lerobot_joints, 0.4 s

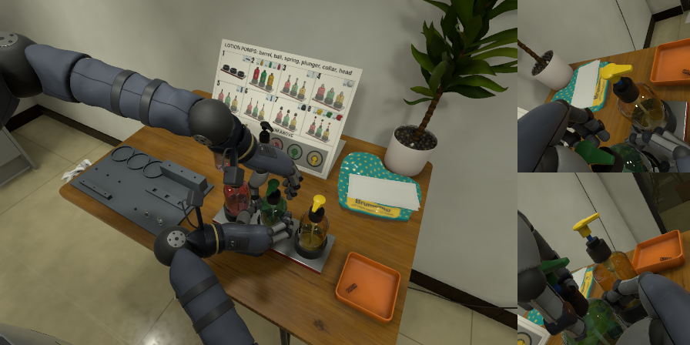R joints 14 -1 -55 100 -67 -109 153, 494 -79 83, 93 -12 -35, -13 -99 0, 53, tips 15 13 124, 23 80 125, 6 81 125, -10 42 56, -22 41 51. L joints 96 18 -105 102 71 -45 38, 497 -80 139, 0 0 -100, -57 82 0, 51, tips 15 -14 124, 21 -80 125, 4 -80 126, -13 -80 121, -28 -82 109. Torso joints 626. Base. Camera 136 -197 604, 64 27 -72, 37 -93 -1
{"right_j1.pos": 14.0, "right_j2.pos": -0.8, "right_j3.pos": -55.4, "right_j4.pos": 99.8, "right_j5.pos": -67.0, "right_j6.pos": -108.6, "right_j7.pos": 153.4, "right_grip.pos": 55, "right_thumb_x.pos": 14.8, "right_thumb_y.pos": 12.6, "right_thumb_z.pos": 124.2, "right_index_x.pos": 23.5, "right_index_y.pos": 80.5, "right_index_z.pos": 125.5, "right_middle_x.pos": 6.5, "right_middle_y.pos": 80.9, "right_middle_z.pos": 125.1, "right_ring_x.pos": -10.2, "right_ring_y.pos": 42.4, "right_ring_z.pos": 56.1, "right_little_x.pos": -21.8, "right_little_y.pos": 41.4, "right_little_z.pos": 51.3, "left_j1.pos": 96.1, "left_j2.pos": 18.4, "left_j3.pos": -104.6, "left_j4.pos": 101.5, "left_j5.pos": 70.9, "left_j6.pos": -44.8, "left_j7.pos": 38.2, "left_grip.pos": 54, "left_thumb_x.pos": 14.7, "left_thumb_y.pos": -13.7, "left_thumb_z.pos": 124.3, "left_index_x.pos": 20.9, "left_index_y.pos": -79.9, "left_index_z.pos": 125.5, "left_middle_x.pos": 4.5, "left_middle_y.pos": -80.3, "left_middle_z.pos": 125.6, "left_ring_x.pos": -12.9, "left_ring_y.pos": -80.4, "left_ring_z.pos": 121.1, "left_little_x.pos": -27.9, "left_little_y.pos": -82.4, "left_little_z.pos": 109.5, "t1.pos": 625.6, "forward.pos": 0.0, "left.pos": 0.0, "turn_left.pos": 0.0}

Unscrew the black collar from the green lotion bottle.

{"right_j1.pos": 14.1, "right_j2.pos": -0.9, "right_j3.pos": -55.4, "right_j4.pos": 100.0, "right_j5.pos": -67.0, "right_j6.pos": -108.7, "right_j7.pos": 153.2, "right_grip.pos": 40, "right_thumb_x.pos": 18.4, "right_thumb_y.pos": 55.7, "right_thumb_z.pos": 111.5, "right_index_x.pos": 22.3, "right_index_y.pos": 58.2, "right_index_z.pos": 120.6, "right_middle_x.pos": 5.8, "right_middle_y.pos": 58.0, "right_middle_z.pos": 118.3, "right_ring_x.pos": -10.6, "right_ring_y.pos": 42.0, "right_ring_z.pos": 56.4, "right_little_x.pos": -21.1, "right_little_y.pos": 40.5, "right_little_z.pos": 52.1, "left_j1.pos": 95.9, "left_j2.pos": 18.8, "left_j3.pos": -104.4, "left_j4.pos": 96.0, "left_j5.pos": 90.9, "left_j6.pos": -40.2, "left_j7.pos": 5.8, "left_grip.pos": 54, "left_thumb_x.pos": 14.8, "left_thumb_y.pos": -13.7, "left_thumb_z.pos": 124.3, "left_index_x.pos": 21.7, "left_index_y.pos": -79.9, "left_index_z.pos": 125.4, "left_middle_x.pos": 4.5, "left_middle_y.pos": -81.1, "left_middle_z.pos": 125.6, "left_ring_x.pos": -12.9, "left_ring_y.pos": -80.5, "left_ring_z.pos": 121.1, "left_little_x.pos": -27.9, "left_little_y.pos": -82.5, "left_little_z.pos": 109.4, "t1.pos": 624.1, "forward.pos": -0.1, "left.pos": 0.0, "turn_left.pos": 0.0}
